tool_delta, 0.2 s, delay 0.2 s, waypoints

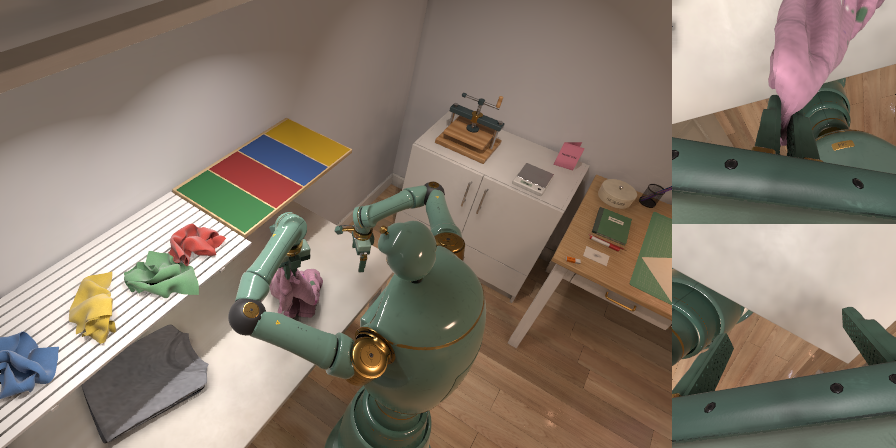R 187 1331 1173, 0 100 0, -16 0 99, 110. L -53 1162 939, 0 100 1, 91 0 42, 8. Base. Camera 2302, 5 70 71, 100 -8 0

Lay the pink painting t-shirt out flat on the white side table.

R499500459500500500500 L499500459500500500499 B500500500
